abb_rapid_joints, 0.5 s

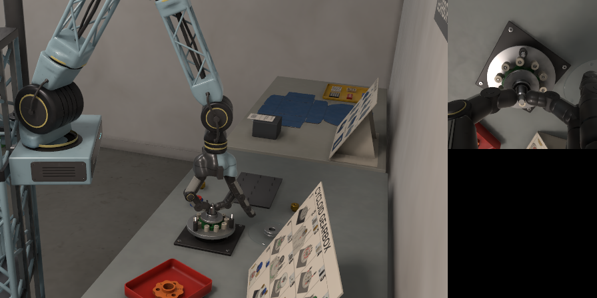R joints 29 25 11 133 -11 23 -16, 498 -149 85, 0 0 -100, 99 13 0, 10, tips 0 -19 157, 30 101 174, 0 14 160, -30 102 174. Torso joints 542. Camera 334 -1448 792, 13 92 -37, 99 -12 5
MoveAbsJ [28.7,24.6,11.2,133.0,-11.3,23.2,-15.5], vmax, fine, tool0;
g_MoveTo 10.1;
Set_thumb [0.0,-19.0,157.2];
Set_index [30.3,101.4,174.3];
Set_middle [0.0,14.4,159.6];
Set_ring [-30.3,101.8,174.1];
Set_torso [542.5];

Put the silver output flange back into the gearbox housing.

MoveAbsJ [28.7,24.6,11.1,132.9,-11.3,23.3,-15.5], vmax, fine, tool0;
g_MoveTo 14.8;
Set_thumb [0.0,-21.1,156.8];
Set_index [30.3,102.4,174.3];
Set_middle [0.0,17.0,160.1];
Set_ring [-30.3,102.8,174.1];
